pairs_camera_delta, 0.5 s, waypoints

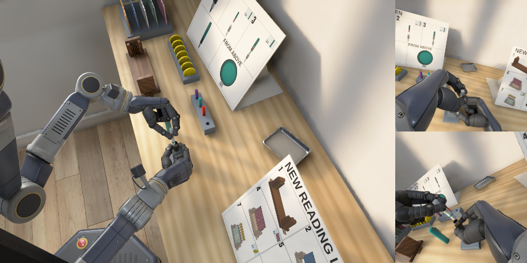R -62 45 944, -11 -60 79, 99 -15 2, 3, tips 17 34 124, 16 58 125, 6 45 62, -10 43 56, -22 42 51. L -69 3 873, 51 84 20, -78 55 -29, 1, tips 18 -37 124, 23 -52 124, 6 -54 125, -10 -43 56, -22 -42 50. Base. Camera 1666, -6 -54 -84

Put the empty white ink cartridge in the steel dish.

R: position x=+0 y=+2 z=+2 rotation rx=-0.2 ry=-0.2 rz=+0.1 grip=-3 thumb thumb_x=+2 thumb_y=+30 thumb_z=-14 index index_x=+6 index_y=-28 index_z=-14 middle middle_x=+0 middle_y=+0 middle_z=+1 ring ring_x=+0 ring_y=+0 ring_z=-1 little little_x=+0 little_y=+0 little_z=-1 | L: position x=+4 y=-3 z=-3 rotation rx=+5.6 ry=+1.8 rz=+3.0 grip=-1 thumb thumb_x=-4 thumb_y=-6 thumb_z=-2 index index_x=+0 index_y=+1 index_z=+0 middle middle_x=-1 middle_y=+5 middle_z=-2 ring ring_x=+0 ring_y=+0 ring_z=+1 little little_x=+1 little_y=+1 little_z=+1 | base forward=+0 left=+0 turn_left=+0.0
